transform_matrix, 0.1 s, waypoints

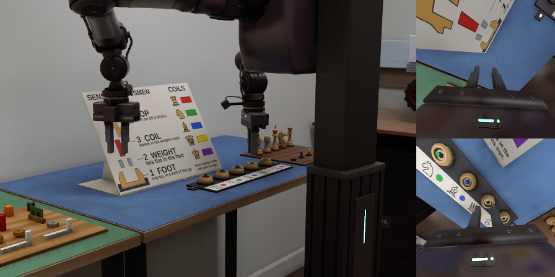R 328 -147 63, 0 0 -100, 87 -50 0, 22. L 360 327 126, 0 -1 -100, -87 -50 0, 28. Base. Camera -912 1190 429, 72 -67 -18, -68 -73 0
right matrix: 0.502 0.865 -0.001 0.328 0.865 -0.502 -0.002 -0.147 -0.002 0.000 -1.000 0.063; gripper: 0.022
left matrix: 0.502 -0.865 -0.001 0.360 -0.865 -0.502 -0.006 0.327 0.005 0.004 -1.000 0.126; gripper: 0.028
base: 0.000 0.000 0.000

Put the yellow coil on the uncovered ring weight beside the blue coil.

right matrix: 0.494 0.870 0.002 0.330 0.869 -0.494 0.008 -0.202 0.008 -0.002 -1.000 0.065
left matrix: 0.502 -0.865 0.000 0.360 -0.865 -0.502 -0.004 0.328 0.004 0.002 -1.000 0.126
